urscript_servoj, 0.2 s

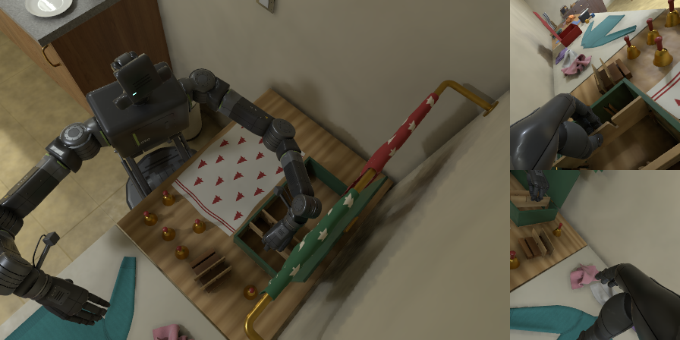R joints 103 65 -54 87 95 -92 -8, 520 -381 1063, 0 0 -100, 85 52 0, 96, tips 15 -12 123, 21 106 124, 4 106 125, -13 107 122, -28 104 102. L joints 87 30 -59 58 100 -82 -55, 631 160 873, 0 -3 -100, -18 98 -3, 0, tips 14 -40 124, 22 -55 125, 4 -53 125, -10 -43 56, -22 -42 51. Torso joints 180. Base. Camera 785 -98 2052, -32 28 -91, 54 84 7
servoj([1.7897, 1.1412, -0.9415, 1.5129, 1.6549, -1.6066, -0.1370]) # right
rq_move(0) # right
set_thumb([0.015, -0.012, 0.123]) # right
set_index([0.021, 0.106, 0.124]) # right
set_middle([0.004, 0.106, 0.125]) # right
set_ring([-0.013, 0.107, 0.122]) # right
set_little([-0.028, 0.104, 0.102]) # right
servoj([1.5205, 0.5184, -1.0330, 1.0195, 1.7366, -1.4350, -0.9518]) # left
rq_move(255) # left
set_thumb([0.014, -0.040, 0.124]) # left
set_index([0.022, -0.055, 0.125]) # left
set_middle([0.004, -0.053, 0.125]) # left
set_ring([-0.010, -0.043, 0.056]) # left
set_little([-0.022, -0.042, 0.051]) # left
set_torso([0.180])
set_base([0.000, 0.000, 0.0000])

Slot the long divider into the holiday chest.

servoj([1.5093, 0.5192, -1.0325, 1.0212, 1.7336, -1.4276, -0.9570]) # left
set_thumb([0.013, -0.062, 0.114]) # left
set_index([0.020, -0.042, 0.119]) # left
set_middle([0.005, -0.043, 0.118]) # left
set_ring([-0.011, -0.042, 0.056]) # left
set_little([-0.021, -0.041, 0.051]) # left
set_base([0.000, 0.000, 0.0001])
